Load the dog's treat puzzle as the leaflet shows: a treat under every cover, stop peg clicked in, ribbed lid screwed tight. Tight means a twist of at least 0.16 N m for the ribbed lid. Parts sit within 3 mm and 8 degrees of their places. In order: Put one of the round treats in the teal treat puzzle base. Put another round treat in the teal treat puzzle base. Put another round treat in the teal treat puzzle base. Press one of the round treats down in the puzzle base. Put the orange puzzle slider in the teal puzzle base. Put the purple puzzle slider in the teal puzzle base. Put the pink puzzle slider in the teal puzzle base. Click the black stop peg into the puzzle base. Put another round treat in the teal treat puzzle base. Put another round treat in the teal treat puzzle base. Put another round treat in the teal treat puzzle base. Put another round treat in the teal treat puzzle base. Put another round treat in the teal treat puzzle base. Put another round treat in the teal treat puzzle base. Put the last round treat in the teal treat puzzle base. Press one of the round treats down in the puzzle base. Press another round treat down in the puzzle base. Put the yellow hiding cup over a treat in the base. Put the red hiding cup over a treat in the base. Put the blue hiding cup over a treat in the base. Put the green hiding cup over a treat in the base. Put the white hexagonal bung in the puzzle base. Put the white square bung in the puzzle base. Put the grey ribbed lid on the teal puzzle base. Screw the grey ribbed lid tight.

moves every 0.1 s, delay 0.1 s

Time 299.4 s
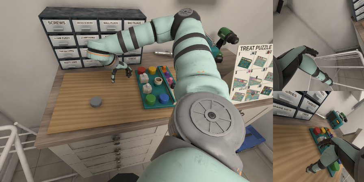C545 R485598363499600500580501560072t513497604i520581605m505582605e534529350 L384528258500600500578500437080t513510603i518411604m503410605e395510173 E448542

R461514466
R463515466500500500500
R470514470
R477512476499499500500
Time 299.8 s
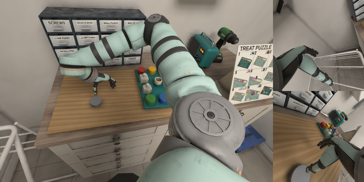C545 R468605349500600501580500560072t512497604i520581605m505582605e514535349 L384528257500600500578500437080t513510603i518411604m503410605e396510173 E448542

R486509484
R493506491
R498503496
hold
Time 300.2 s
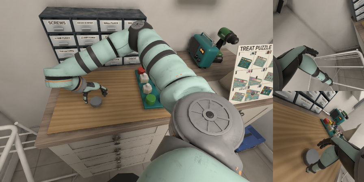C545 R462609343500600500579500561072t512497604i520581605m505582605e508538347 L384528257500600500578500437080t513510603i518411604m503410605e396510173 E448542

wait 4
R501498500
hold
R502499500
hold
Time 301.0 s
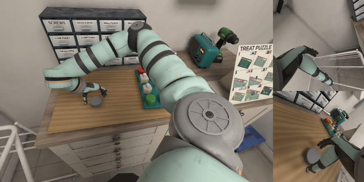C545 R462609343500600500579500561072t513497604i520581605m505582605e509538347 L384528257500600500578500437080t513510603i518411604m503410605e396510173 E448542

hold
R500506500t500503500i500497500m500497500
R500513500t500509500i500491500m500492500
R501509499t500512500i500487500m500488500
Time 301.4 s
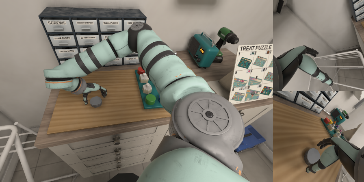C545 R462612343500600500579500561069t513498605i520580605m505580605e508540347 L384528257500600500578500437080t513510603i518411604m503410605e396510173 E448542

R501502499t500512500i500488500m500488500
Rt500503500i500498500m500499500
R502498500t500508500i499497500m500497500
R504493502t501514499i499494500m500495499
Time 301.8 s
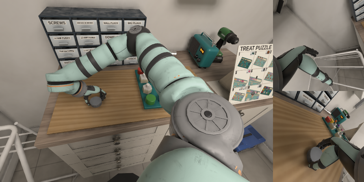C545 R462613343500600500579500561051t513507605i520570605m505571605e508541347 L384528257500600500578500437080t513510603i518411604m503410605e396510173 E448542

R508488505t501516498i499492499m500492498
R518483512t501516498i499490499m500491498
R529480519i499489499m500490499
R535480525t501516498m500491499
